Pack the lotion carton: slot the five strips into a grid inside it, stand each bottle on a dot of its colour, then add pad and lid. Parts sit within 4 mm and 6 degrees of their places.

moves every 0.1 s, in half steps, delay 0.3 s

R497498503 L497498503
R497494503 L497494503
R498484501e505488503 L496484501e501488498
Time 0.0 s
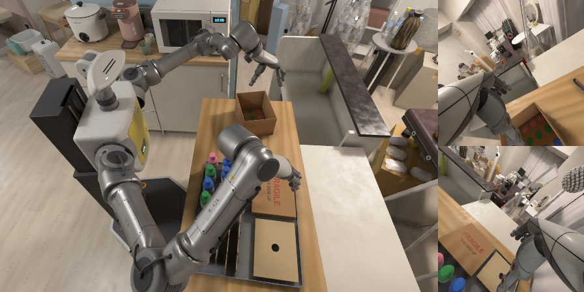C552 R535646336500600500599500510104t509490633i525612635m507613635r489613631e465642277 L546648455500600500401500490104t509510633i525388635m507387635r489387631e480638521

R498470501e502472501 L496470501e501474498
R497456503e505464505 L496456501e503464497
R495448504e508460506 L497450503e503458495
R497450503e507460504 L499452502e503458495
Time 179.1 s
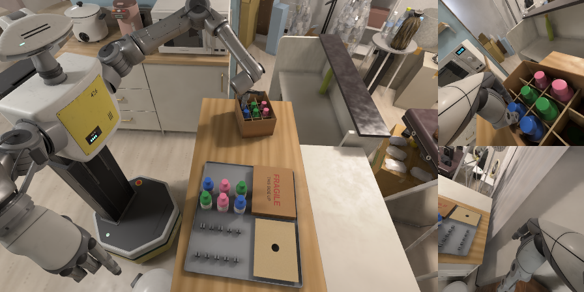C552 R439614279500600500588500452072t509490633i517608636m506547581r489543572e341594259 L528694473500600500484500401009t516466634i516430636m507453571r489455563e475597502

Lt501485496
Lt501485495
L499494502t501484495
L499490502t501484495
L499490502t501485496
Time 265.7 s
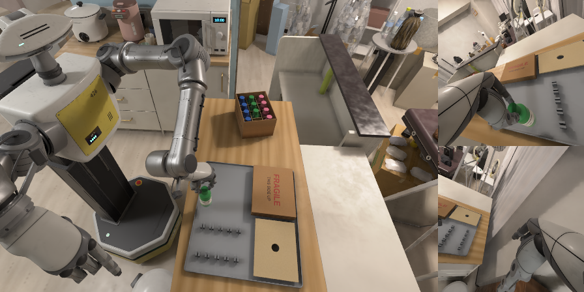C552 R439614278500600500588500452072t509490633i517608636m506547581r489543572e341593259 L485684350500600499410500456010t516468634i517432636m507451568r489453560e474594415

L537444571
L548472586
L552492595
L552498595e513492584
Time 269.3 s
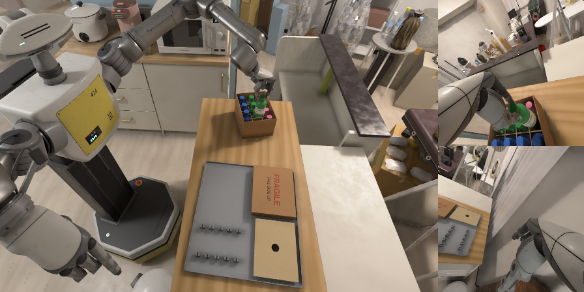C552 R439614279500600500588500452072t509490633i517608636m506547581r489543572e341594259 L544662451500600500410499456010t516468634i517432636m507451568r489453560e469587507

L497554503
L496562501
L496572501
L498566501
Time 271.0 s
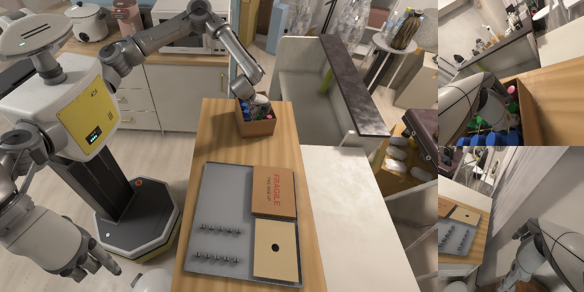C552 R439614278500600500588500452072t509490633i517608636m506547581r489543572e341594259 L545694451500600500410499456014t515471634i517429636m507451568r489453560e477600502

Lr500501505
Li499501499m500499504
Lr500500502
Lm500499502
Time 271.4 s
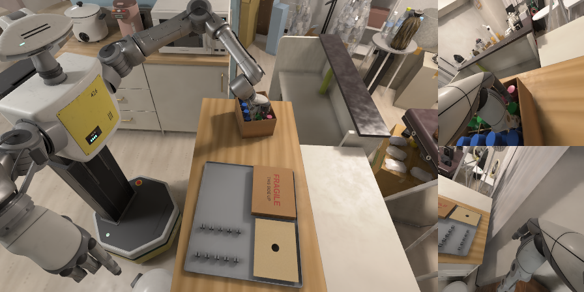C552 R439614279500600500588500452072t509490633i517608636m506547581r489543572e341594259 L545694451500600500410499456017t515473634i517425636m507454576r489456568e477600502

L499496502
L499486502
L498472501
L498452501e492476500
L498436501
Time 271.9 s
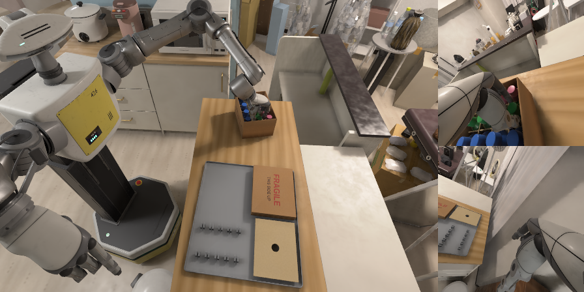C552 R439614279500600500588500452072t509490633i517608636m506547581r489543572e341594259 L545694451500600500410499456017t515473634i516426635m507453580r489457571e477600502

L498444501
L499464502
L499482502
hold
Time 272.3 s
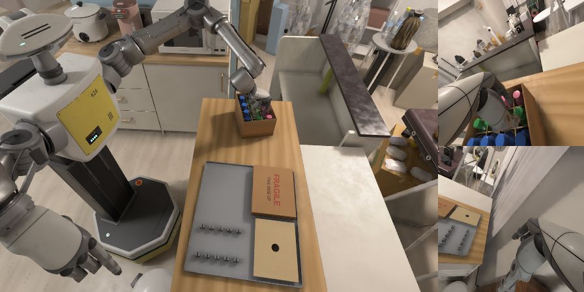C552 R439614279500600500588500452072t509490633i517608636m506547581r489543572e341594259 L545684450500600499410500456017t515473634i516426635m507453580r489457571e474595503

hold
hold
B500500501
B502503510
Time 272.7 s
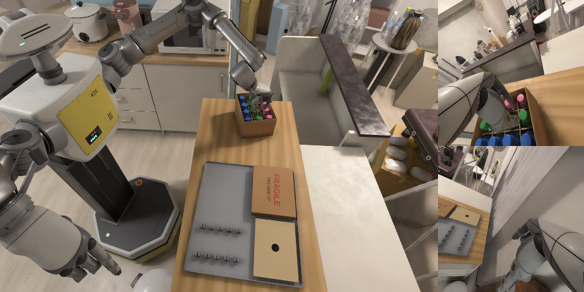C552 R439614279500600500588500452072t509490633i517608636m506547581r489543572e341594259 L545680451500600499410500456017t515473634i516426635m507453580r489457571e473593504

B507507526
B511512543
B513516555
B514517560
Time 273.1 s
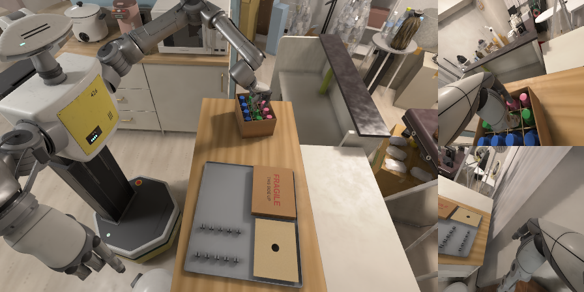C552 R441614279500600500588500453072t509490633i517608636m506547581r489543572e343594260 L544679453500600500411500455017t515473634i516426635m507453580r489457571e472593506

B514516558
B512514550
B509511537
B505505520
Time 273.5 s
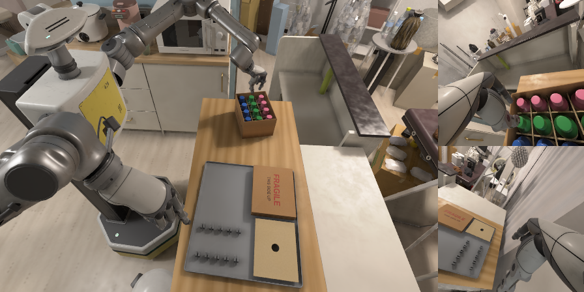C552 R472614303500600500595500470072t509490633i517608636m506547581r489543572e374594264 L542680492499600499420499440017t515473634i516426635m507453580r489457571e463594527

hold
hold
hold
hold
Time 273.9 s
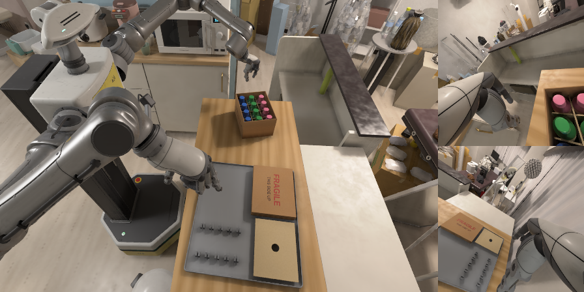C552 R484614317500600500598500479072t509490633i517608636m506547581r489543572e395594270 L538680511500600499426499433017t515473634i516426635m507453580r489457571e454593542

hold
hold
hold
hold
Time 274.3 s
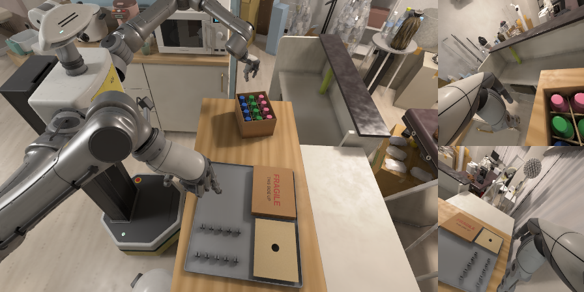C552 R484614316500600500598500479072t509490633i517608636m506547581r489543572e395594270 L538679510500600499426500433017t515473634i516426635m507453580r489457571e454593542

hold
R504510501t500503501i499502500 L491496505500504500500t500501500i500499500
R513526501t501506501i500499500 L482492509500510500500t499504500i500496500
R523548500500498500500t502509501i500495500 L466486518500520500500t499507499i500493500
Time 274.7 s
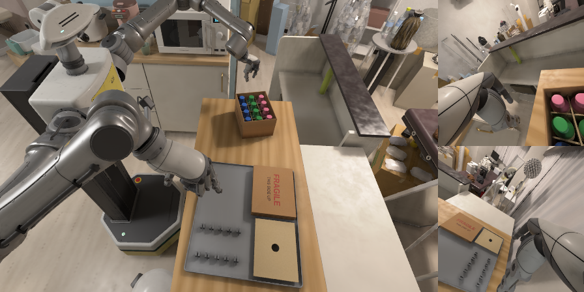C552 R484614316500600500598500478072t509490633i517608636m506547581r489543572e395594270 L538680510500600499426499433017t515473634i516426635m507453580r489457571e454593542

R532566497500496500500t502510500i500491500 L453480526500528500500t498510499i500490500
R541580497t502509500i500490500 L444476531500532500500t498511499i500489500
R545588498499496498500t502509500i500490500 L440476532500534500500t498511500i500489500
R547592497t500505500i500495500m500500499r500500499 L444478529500534500500t498511500i500489500
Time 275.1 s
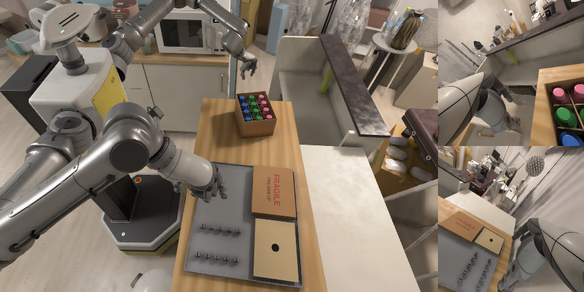C552 R489622315500600500598500480062t510498634i517605636m506547581r489543572e396595270 L533678513500600500419500442024t514477634i516421635m507453580r489457571e449592546

R547592497499496498500t501519499i501481499m500500497r500500497 L449480525498530501500t498511500i500489500
R546594495t500500499i500499500m500500499r500501500 L462484519498522501500t498512500i500489500
R546594495501498498500t500503500i500497500r500500501 L477490513498512501500t498511500i500489500
R548594494501496498500t499493500i499509500m500500502 L489494505500506500500t498511500i500489500
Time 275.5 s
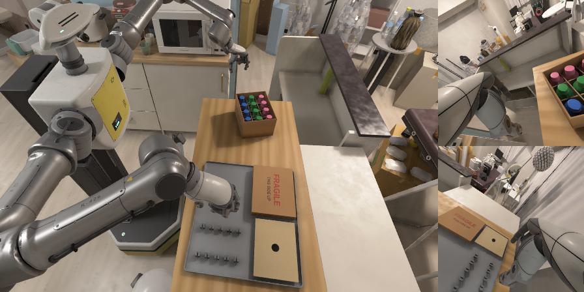C552 R499642315499600500598501482047t511507634i517594636m507547580r489543571e401599269 L521673519500600501407501464045t512491634i516407635m507453580r489457571e432592557

R548592494499496498500e547536503 L496498501t498510499i500490499
R548592494499496498500e550536507
R548590494499496498500i500501500
R548590494499496498500
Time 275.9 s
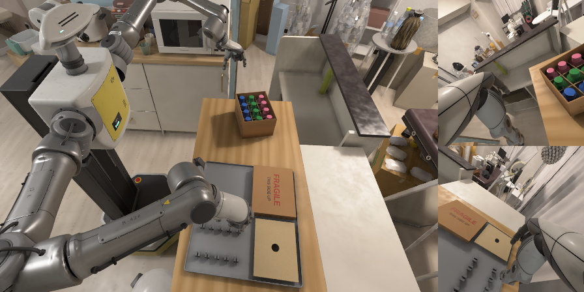C552 R509662313499600500599501485043t512510634i516591636m506547580r489543571e410606269 L517671522501600500404501472067t509505634i516392635m507453580r489457571e423593561

R551590496
R553588497
R555586497
R555578497
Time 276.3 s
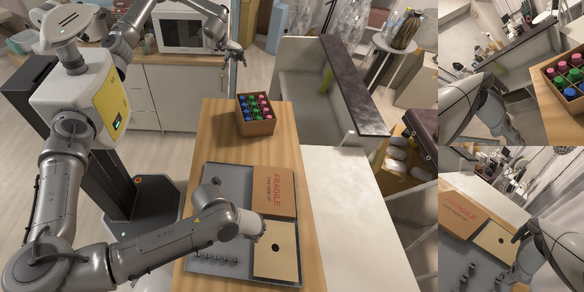C552 R521683312499600500599501488046t512509634i516593635m506547580r489543572e420615270 L517671522501600500404501472073t509510633i516389635m507453580r489457571e423593561

R551570496
R537550498
R520530498
R508512500
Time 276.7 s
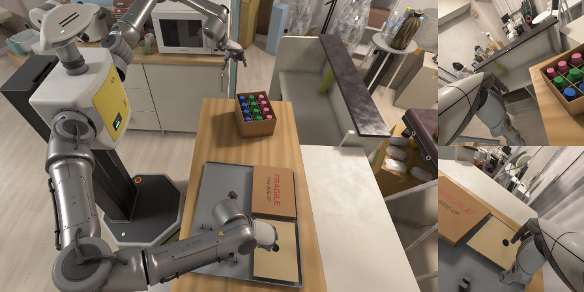C552 R533701311499600500599501488046t512509634i516593636m506547580r489543572e432627274 L517671522500600500404500472073t509510633i516389635m507453580r489457571e423593561

hold
hold
hold
hold
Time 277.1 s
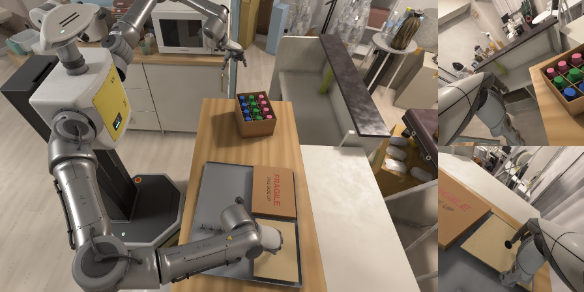C552 R537707311499600500599501488046t512509634i516593636m506547580r489543572e437632277 L517671522500600500404501472073t509510633i516389635m507453580r489457571e423593562

hold
hold
R496496501
hold
R498496501
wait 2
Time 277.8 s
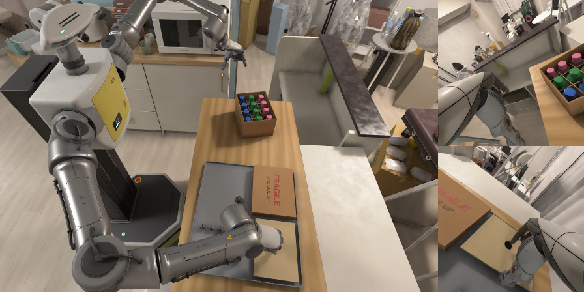C552 R537707311500600500599500488046t512509634i516593636m506547580r489543572e437632277 L517671522500600500404500472073t509510633i516389635m507453580r489457571e423593562

R498506499
R498512499
R498522501
R498528501
R498526499
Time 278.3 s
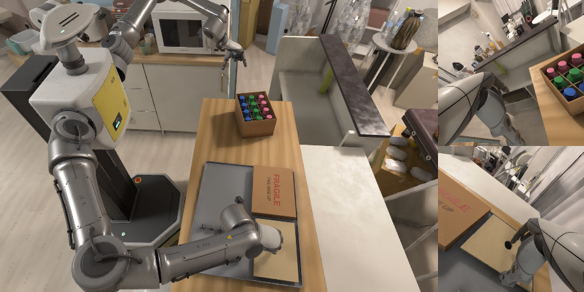C552 R537707311500600500599500488046t512509634i516593636m506547580r489543572e437632277 L517671522500600500404500472073t509510633i516389635m507453580r489457571e423593562

R498516499
R498508501
hold
hold
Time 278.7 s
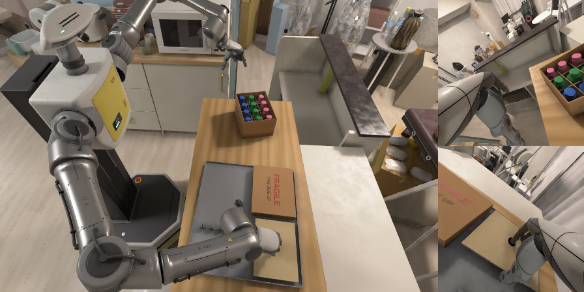C552 R537713311500600500599500488046t512509634i516593636m506547580r489543572e437635278 L517671522500600500404500472073t509510633i516389635m507453580r489457571e423593562

Ri500499500
Rt501504500i500495500
hold
Ri500495500
Rt501503500i500495500
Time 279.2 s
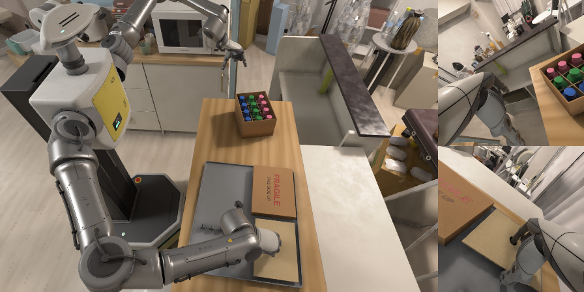C552 R537714311500600500599500488045t512509634i516593636m506547580r489543572e437636278 L517671522500600500404500472073t509510633i516389635m507453580r489457571e423593562

Rt500503500i500495500
Ri500495500
Rt500501500i500498500
Rt500506500i501494499m500500498r500500498
Rt500511499i501490498m500500496r500500497
Rt500511499i501490499r500500497
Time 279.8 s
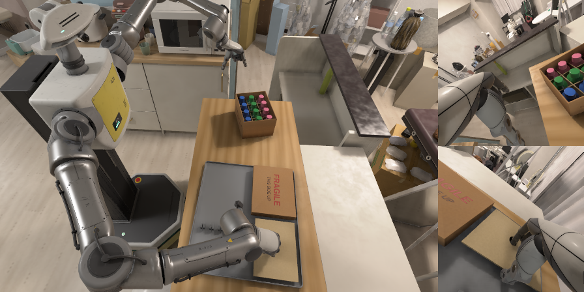C552 R537714311500600500599500488038t512512634i516585636m507547580r489543572e437636278 L517671522500600500404500472073t509510633i516389635m507453580r489457571e423593562

Rt501513499i501489499m500500497r500500497
Rt501512499m500500497r500500497
Rt501511499m500500497r500500497
Rt500511499m500500497r500500497
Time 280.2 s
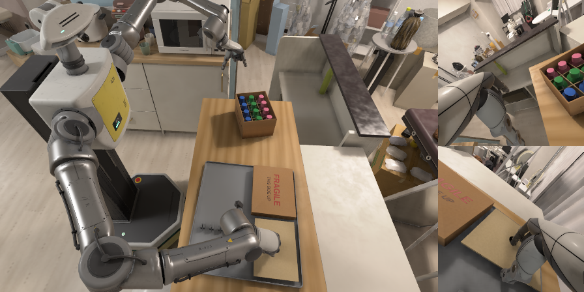C552 R537714311500600500599500488036t513514634i517585635m507547577r489543569e437636278 L517671522500600500404500472073t509510633i516389635m507453580r489457571e423593562

R498494501t500511499m500500497r500501497
R498482501t500511499m500500497r500501497
R498466499t500511499m500500497r500501497
R496436501t501511499m500500497
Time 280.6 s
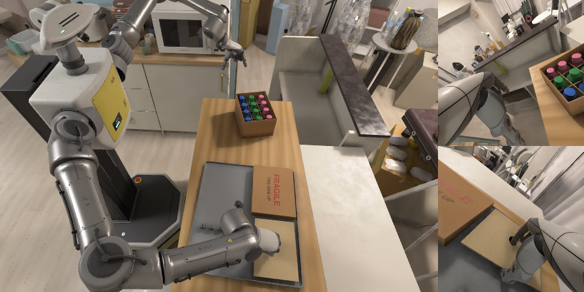C552 R537714311500600500599500488036t513514634i517584635m507547573r489543565e437636278 L517671522500600500404500472073t509510633i516389635m507453580r489457571e423593562

R497410503t501511499m500501497r500501498
R498396515t501511499
R497398532t501511499r500502499
R497418561500496500500t501511499
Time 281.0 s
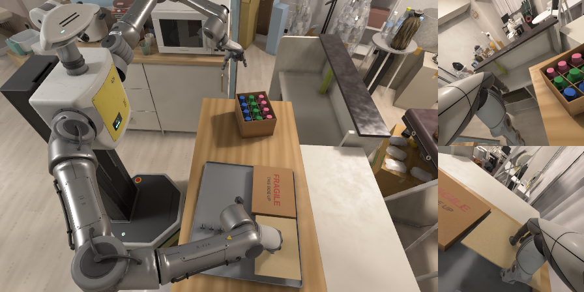C552 R537704311500600500599500488036t513514634i517584635m507547569r489545562e436632277 L517671522500600500404500472073t509510633i516389635m507453580r489457571e423593562

R494442587500494500500
R495470605501494502500
R495490612501494502500
R493498612500492500500
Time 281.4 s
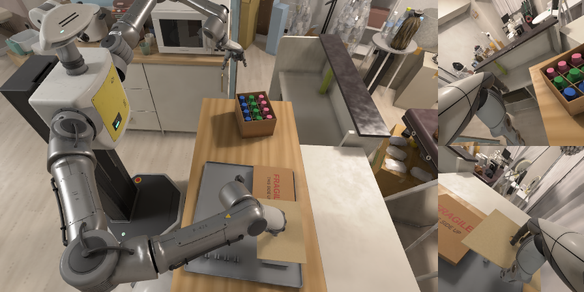C552 R537686318501600500599499489037t513514634i517585635m507548568r489546560e437624277 L517671522500600500404501472073t509510633i516389635m507453580r489457571e423593562

R493498612500492500500e556504544
R493498612500494500500
R493496614500494500500
R493498612500494500500
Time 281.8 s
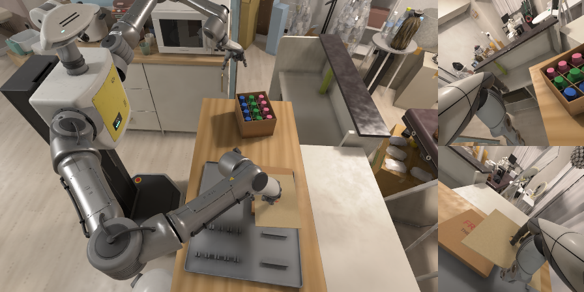C552 R536683345500600500600500495037t513514634i517585635m507548568r489547560e447624284 L517671522500600500404500472073t509510633i516389635m507453580r489457571e423593561

R493498612500494500500
R492498610500494500500
R494498610500492500500
R492498610500492500500
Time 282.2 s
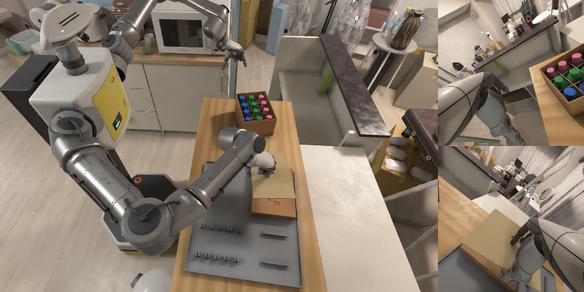C552 R535683370500600500600500499037t513514634i517585635m507548568r489547560e459625295 L517671522500600500404500472073t509510633i516389635m507453580r489457571e423593562

R492498610500494500500
R494498610500494500500
R494498610502494499500
R492496610501494498500
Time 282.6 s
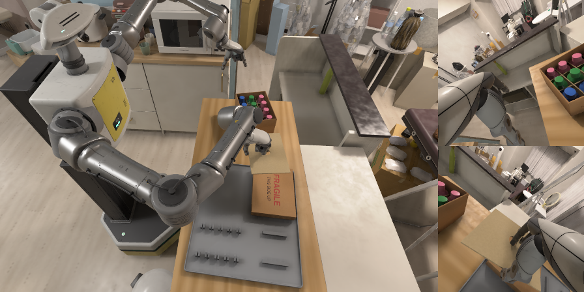C552 R535683395499600500600501504037t513514634i517585635m507548568r489547560e471626311 L517671522500600500404500472073t509510633i516389635m507453580r489457571e423593562

R492498609499494498500
R493498608501494498500
R492498610502494499500
R492498610502494499500e513508602
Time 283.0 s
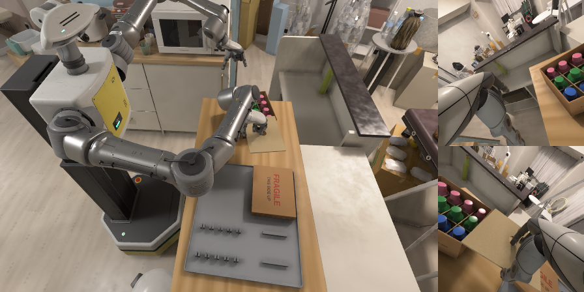C552 R534683419499600499600501509037t513514634i517585635m507548568r489547560e480627331 L517671522500600500404500472073t509510633i516389635m507453580r489457571e423593562

R493500608501494498500e506510602
R494506602501494498500e500512602
R493510591e494512595 Le507494496
R494510566e493512571
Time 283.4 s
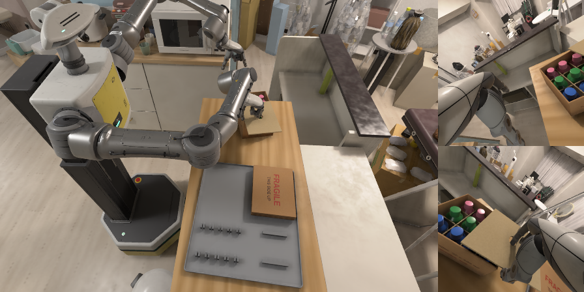C552 R533683444499600500599501513037t513514634i517585635m507548568r489547560e485627353 L517671522500600500404500472073t509510633i516389635m507453580r489457571e423593562

R496506538
R498504515
hold
hold
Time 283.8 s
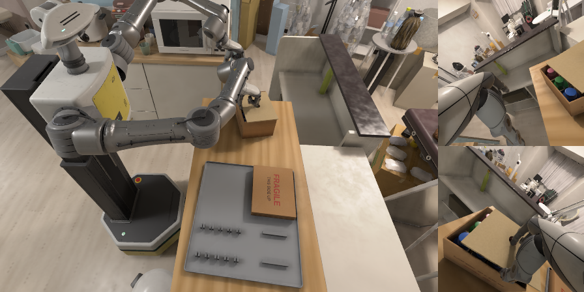C552 R532685462499600499599501515037t513514634i517585635m507548568r489547560e484628372 L517671522501600500404501472073t509510633i516389635m507453580r489457571e423592561

hold
hold
hold
hold
R496498495
